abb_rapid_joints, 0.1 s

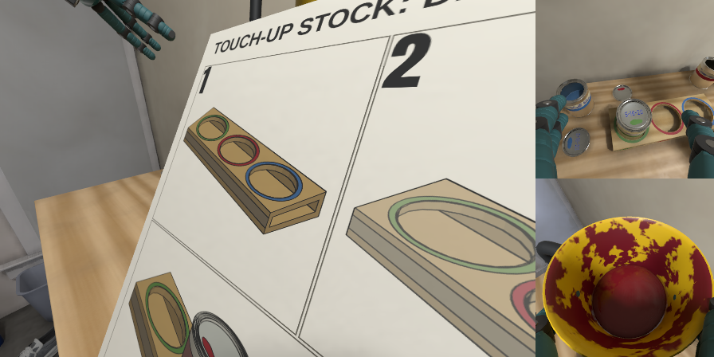R joints 103 40 -55 104 72 -71 143, 493 96 345, 53 54 -65, 64 -76 -12, 115, tips 0 -62 147, 12 76 144, -12 65 147. L joints 20 77 28 106 -88 78 -95, 477 429 314, 72 -33 -61, -42 -91 0, 126, tips 0 75 145, 12 -74 147, -12 -74 147. Torso joints 481. Base. Head 28 22. Camera 191 42 214, 82 44 -37, 47 -88 0
T_ROB_R: MoveAbsJ [102.7,40.3,-54.9,104.1,71.6,-70.9,143.5], vmax, fine, tool0;
T_ROB_R: g_MoveTo 115.0;
T_ROB_R: Set_thumb [0.0,-61.5,146.7];
T_ROB_R: Set_index [11.5,76.4,144.2];
T_ROB_R: Set_middle [-11.5,64.7,146.6];
T_ROB_L: MoveAbsJ [20.0,77.5,27.7,106.1,-87.8,78.1,-94.9], vmax, fine, tool0;
T_ROB_L: g_MoveTo 126.1;
T_ROB_L: Set_thumb [0.0,75.1,145.5];
T_ROB_L: Set_index [11.5,-74.1,146.5];
T_ROB_L: Set_middle [-11.5,-74.1,146.5];
Set_torso [481.3];
Set_base [0.0,0.0,0.0];
Set_head [28.1,22.0];

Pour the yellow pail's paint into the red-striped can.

T_ROB_R: MoveAbsJ [102.7,40.4,-54.8,104.3,71.6,-70.9,143.6], vmax, fine, tool0;
T_ROB_R: g_MoveTo 100.3;
T_ROB_R: Set_thumb [0.0,-29.5,146.7];
T_ROB_R: Set_index [11.5,72.3,146.4];
T_ROB_R: Set_middle [-11.5,27.7,147.6];
T_ROB_L: MoveAbsJ [20.0,77.4,27.7,106.1,-87.8,78.1,-94.9], vmax, fine, tool0;
Set_base [0.0,-0.2,0.0];
